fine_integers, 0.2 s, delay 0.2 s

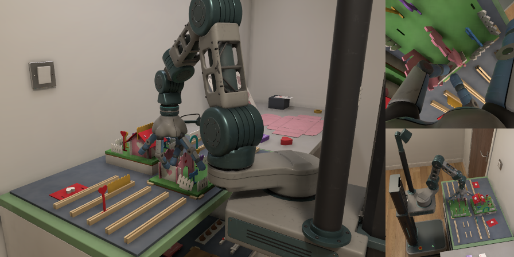R 449 8 83, 0 3 -100, 1 100 3, 8, tips 0 -14 157, 123 0 139, 0 13 157, -122 0 140. Base. Camera -152 761 470, 54 -80 -27, -83 -56 0
44882,770,8331,144,31400,457,818,0,-1379,15716,12299,0,13899,0,1340,15690,-12218,0,13969,0,0,0

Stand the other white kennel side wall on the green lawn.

44882,781,8924,142,31416,471,879,0,-1329,15706,12351,0,13858,0,1378,15708,-12356,0,13793,1,-2,-1
